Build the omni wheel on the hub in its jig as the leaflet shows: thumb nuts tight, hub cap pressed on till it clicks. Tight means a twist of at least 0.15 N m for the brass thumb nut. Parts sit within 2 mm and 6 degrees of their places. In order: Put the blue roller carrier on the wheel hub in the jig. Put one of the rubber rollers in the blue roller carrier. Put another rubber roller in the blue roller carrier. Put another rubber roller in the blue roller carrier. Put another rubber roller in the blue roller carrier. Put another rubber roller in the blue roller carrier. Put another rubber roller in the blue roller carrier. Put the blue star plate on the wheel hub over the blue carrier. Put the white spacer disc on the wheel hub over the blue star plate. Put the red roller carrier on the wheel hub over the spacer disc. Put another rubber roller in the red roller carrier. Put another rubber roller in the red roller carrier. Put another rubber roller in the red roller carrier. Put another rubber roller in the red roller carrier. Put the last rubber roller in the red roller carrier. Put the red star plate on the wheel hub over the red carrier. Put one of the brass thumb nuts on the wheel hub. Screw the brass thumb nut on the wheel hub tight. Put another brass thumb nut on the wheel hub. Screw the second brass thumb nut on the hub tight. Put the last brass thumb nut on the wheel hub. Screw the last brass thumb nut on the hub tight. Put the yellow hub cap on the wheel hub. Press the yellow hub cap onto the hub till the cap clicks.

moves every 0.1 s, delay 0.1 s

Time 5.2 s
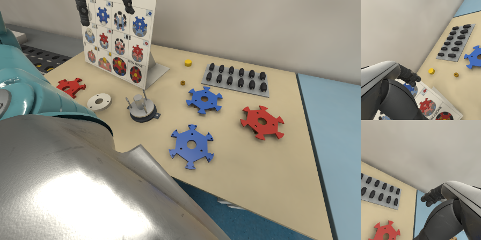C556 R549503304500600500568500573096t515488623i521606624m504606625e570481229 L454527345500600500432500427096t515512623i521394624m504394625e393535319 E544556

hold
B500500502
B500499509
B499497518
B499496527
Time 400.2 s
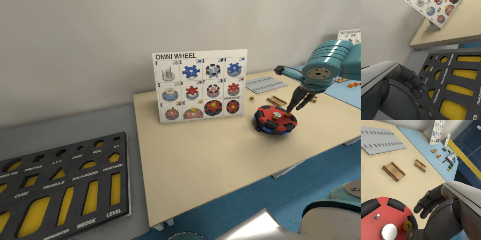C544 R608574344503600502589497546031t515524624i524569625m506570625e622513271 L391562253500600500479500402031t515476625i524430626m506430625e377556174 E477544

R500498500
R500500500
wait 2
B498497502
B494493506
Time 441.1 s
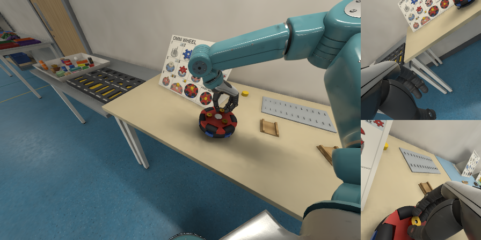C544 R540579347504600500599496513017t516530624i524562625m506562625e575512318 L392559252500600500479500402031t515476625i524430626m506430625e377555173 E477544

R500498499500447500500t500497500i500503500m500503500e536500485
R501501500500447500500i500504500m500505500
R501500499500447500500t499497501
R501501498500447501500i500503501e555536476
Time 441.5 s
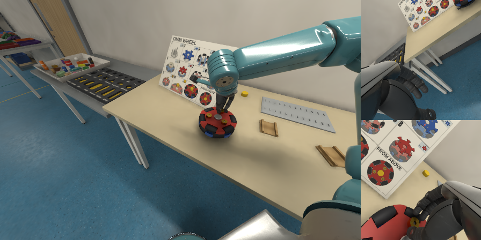C544 R540579348503600502563496578023t516528624i524565625m506566625e589513312 L392560252500600500479500402031t515476625i524430626m506430625e377555173 E477544

R501500499500447501500t499499500
R502500501500448500500
R501500501500447500500
R501500501499448500500
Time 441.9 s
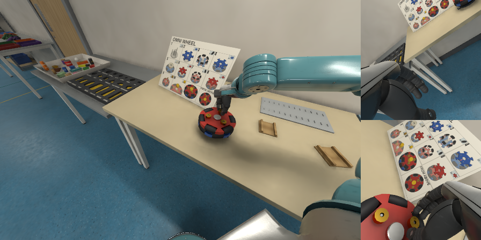C544 R540580348501600503501497600027t515526624i524568626m506568626e610528301 L391561253500600500479500402031t515476625i524430626m506430625e377556174 E477544

R502500501499449501500
R501500501500451501500
R500500501500453501500
R500500501499453501500
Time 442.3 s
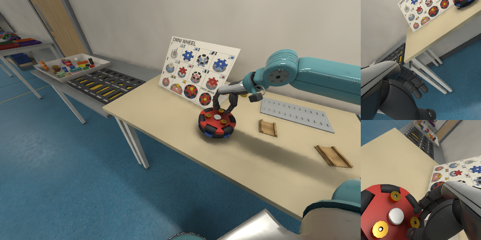C544 R540580348499600503428497569027t515526624i524568626m506568626e619538292 L391561253500600500479500402031t515476625i524430626m506430625e377556174 E477544

R501500501499452501500
R501500501500450501500
R500500501500448500500
R499500501500447500500
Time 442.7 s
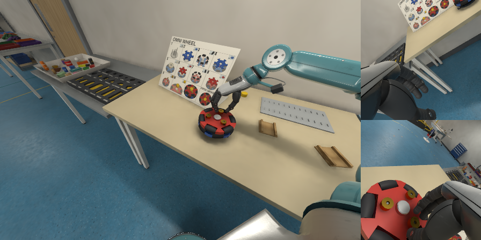C544 R541580348497600500400497507027t515526624i524568626m506568626e616535296 L391561253500600500479500402031t515476625i524430626m506430625e377556174 E477544

R499500501500447500500e464487536
R499500501500446500500
R499500501500446500500e455490533
R499500500500446500500
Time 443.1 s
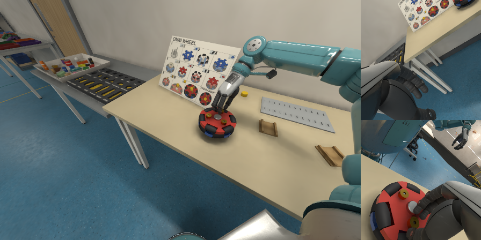C544 R541579348497600498417497444027t515526624i524568626m506568626e602530310 L391560253500600500479500402031t515476625i524430626m506430625e377555174 E477544

R499500500500447499500e455493524
R499501500500446498500e457492519
R500500500501446498500
R500501500500451499500e470493509
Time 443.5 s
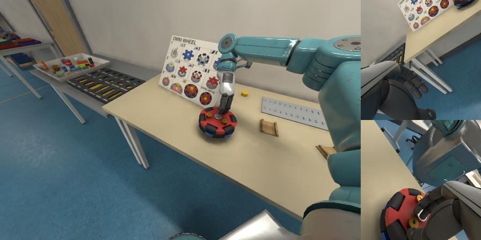C544 R540578347499600496489496401027t515526624i524568626m506568626e584526319 L392559252500600500479500402031t515476625i524430626m506430625e377554173 E477544

R500502500500461499500e478490504
R501504499501474499500
R500504500501488499500
R500501501
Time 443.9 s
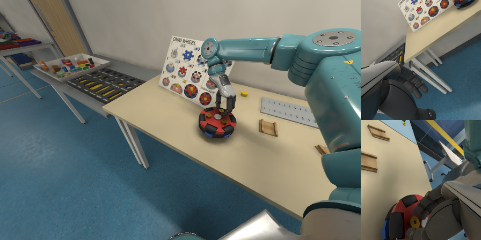C544 R540580348501600496535496406027t515526624i524568626m506568626e575525323 L391560253500600500479500402031t515476625i524430626m506430625e377555174 E477544

hold
hold
Rt500502500i500497500m500497500
Rt500504500i500494500m500495500
Ri500494500m500495500
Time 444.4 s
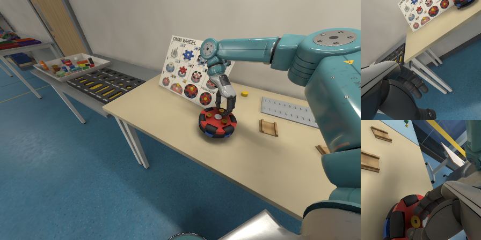C544 R540580348501600497538496407026t515526624i524567626m506568626e575524322 L392560252500600500479500402031t515476625i524430626m506430625e377555174 E477544

Rt500504501i500495500m500494500
Rt500503501
Rt500502500m500499500
Rt500503499i499496499m500499499
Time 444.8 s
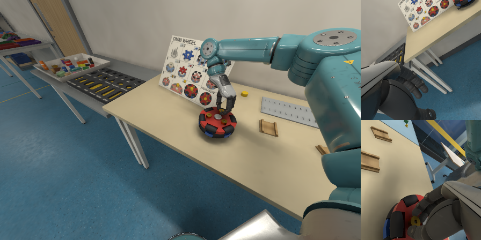C544 R540580348501600497538497407016t515530625i524562626m506561626e575524322 L392560252500600500479500402031t515476625i524430626m506430625e377555174 E477544

Rt501507497i499494498m500497498
R500500500500502500500i499495498e500497499
R500500501500519500500t501508498i499493498m500496499e505499498
R501500501500539500500t501511497i499492498m500495499
R502501501500550500500t501512497i499491498m500495498e527504492
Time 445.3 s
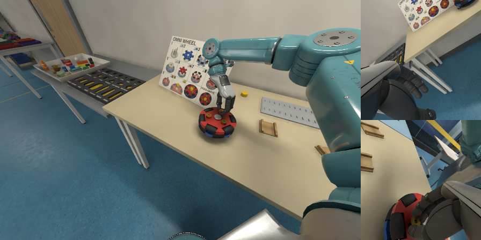C544 R540581348501600497520497402014t515532624i524561626m506560625e575525322 L391561253500600500479500402031t515476625i524430626m506430625e377556174 E477544

R501501501500553500500
R501500500500554500500t503511497
R501500500500554501500t503509498i498493498m500496499
R502500499500554501500t502508498
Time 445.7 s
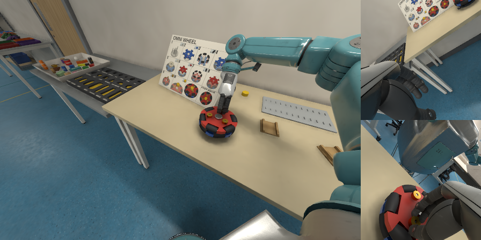C544 R541580348499600497448497415013t514532624i525560626m506560625e589525317 L392559252500600500479500402031t515476625i524430626m506430625e377555174 E477544

R501500499500553500500t502507498i498494498m500497499
R501501499500553500500t502506498i499495498
R501501499500554500500t503505499m500498499e538511464
R501500499500553501500
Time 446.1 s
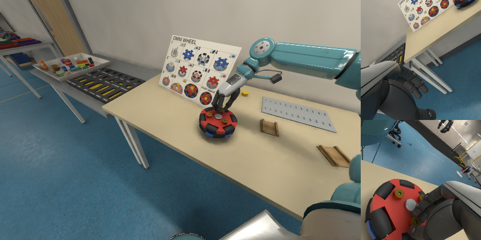C544 R541580348498600499403498474014t514531624i524560626m506560625e607530305 L392559252500600500479500402031t515476625i524430626m506430625e377555174 E477544

R501500499501551501500t503508498i499494498m500497499
R500501499501549500500t503510498m500496499
R500500499501548500500t503509498i498493498
R500500499501547500500
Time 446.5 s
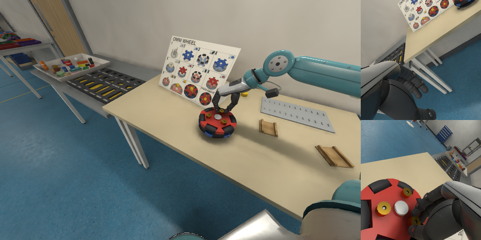C544 R541581348498600501411498545013t515531624i525560626m507559625e618536293 L391560253500600500479500402031t515476625i524430626m506430625e377555174 E477544

R499500499501547500500t502508498m500497499
R499500499500547500500t502506498i499494498m500498499
R499500499500550500500t502505499i499495499
R499500499501552500500
